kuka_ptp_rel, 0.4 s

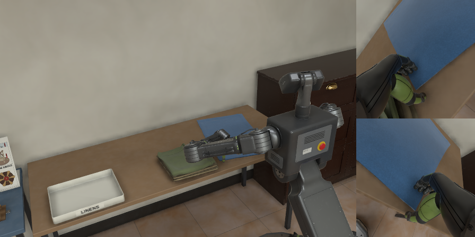R joints 62 47 -91 130 29 -84 89, 386 -136 20, -7 0 -100, 100 -3 -7, 61, tips 15 9 124, 21 85 125, 4 85 125, -12 85 122, -27 87 109. L joints 65 54 -88 116 42 -58 52, 451 166 20, -5 3 -100, -93 37 6, 61, tips 15 -9 124, 21 -85 125, 3 -85 125, -12 -85 122, -27 -87 109. Torso joints 382. Base. Camera -1016 1055 1166, 82 -34 -45, -42 -91 -6

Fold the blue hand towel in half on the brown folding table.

R: PTP_REL {A1 -1.05, A2 5.41, A3 -0.91, A4 3.73, A5 -1.58, A6 3.83, A7 -2.59}
R: GRIP(60.5)
R: SET_index({index_x 1.1, index_y -0.6, index_z 0.0})
L: PTP_REL {A1 -2.99, A2 -0.05, A3 0.45, A4 7.41, A5 -6.33, A6 -6.64, A7 9.25}
L: GRIP(60.6)
L: SET_index({index_x 0.4, index_y 0.9, index_z 0.6})
L: SET_middle({middle_x 1.0, middle_y 0.1, middle_z 0.6})
